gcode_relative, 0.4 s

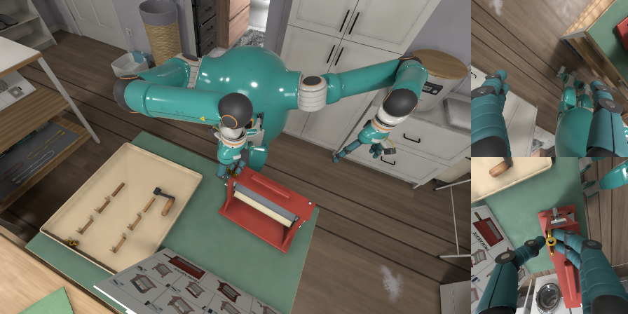R 442 23 237, 0 0 -100, -88 48 0, 10, tips 0 -14 146, 12 12 147, -12 14 147. L 240 420 182, 0 0 -100, 42 -91 0, 126, tips 0 75 145, 12 -74 147, -12 -74 147. Base. Camera 777 82 782, -58 -9 -81, -21 98 5

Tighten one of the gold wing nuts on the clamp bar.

T1 G91 G1 X0.0 Y0.0 Z0.0 A0.0 B0.0 C0.0 S0.0
T1 M100 (thumb) 0.0 20.5 -10.7
T1 M100 (index) 0.0 -12.0 -6.7
T1 M100 (middle) 0.0 -15.2 -6.9
